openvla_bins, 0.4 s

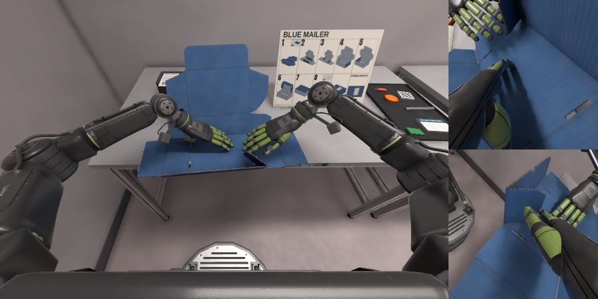R 174 0 586, -1 62 79, -97 18 -15, 29, tips 55 104 74, 27 143 97, 5 153 102, -18 145 97, -40 123 85. L -80 3 628, -4 59 80, -100 -3 -2, 96, tips -21 26 105, 27 -142 97, 5 -156 98, -17 -145 97, -39 -125 84. Base. Head 0 52. Camera 1308, 0 -61 -79

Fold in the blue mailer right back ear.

164 126 131 127 142 165 78 128 128 128 128 128 128 128 128 128 128 128 128 128 128 128 128 128 128 128 128 128 255 128 128 128 128 128 128 128 128 128 128 128 128 128 128 128 128 128 128 128 128
